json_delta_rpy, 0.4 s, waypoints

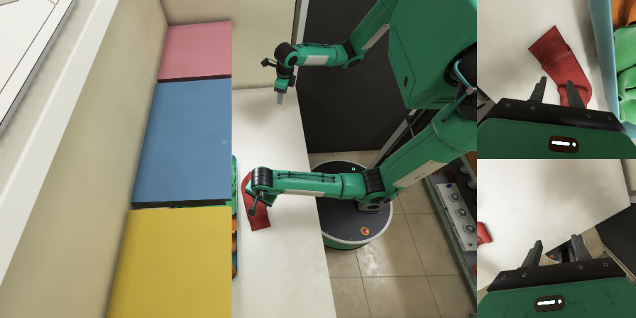R 446 -178 201, 0 1 -100, -33 -94 -1, 60. L 532 269 78, 2 -1 -100, 88 -48 3, 41. Base. Camera 522 616 1027, 10 -49 -86, -99 -7 -8

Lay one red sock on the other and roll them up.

{"right": {"position": {"x": 0.0, "y": 0.2, "z": 0.0}}, "left": {"position": {"x": -3.3, "y": 43.4, "z": -12.2}, "rotation": {"roll": -0.8, "pitch": -1.2, "yaw": -20.8}, "grip": 0.34}, "base": {"forward": 0.0, "left": -0.2, "turn_left": 0.0}}
